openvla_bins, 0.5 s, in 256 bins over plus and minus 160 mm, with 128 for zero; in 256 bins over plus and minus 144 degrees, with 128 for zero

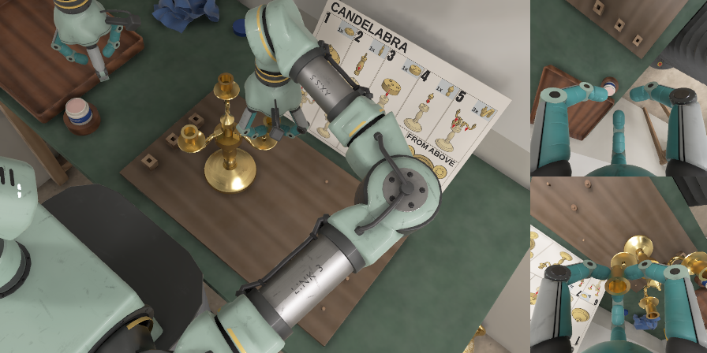R 10 -88 901, -3 48 88, -89 -41 20, 21, tips 0 -21 131, 16 8 132, -15 7 131. L -313 -212 941, -3 47 88, 41 81 -42, 35, tips 0 25 132, 22 -12 132, -22 -12 132. Base. Camera 1011, 3 -47 -88

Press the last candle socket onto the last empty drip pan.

125 129 135 128 128 128 11 128 128 128 128 128 128 128 128 128 128 128 128 128 128 128 62 128 128 128 128 128 128 128 128 128 128 128 128
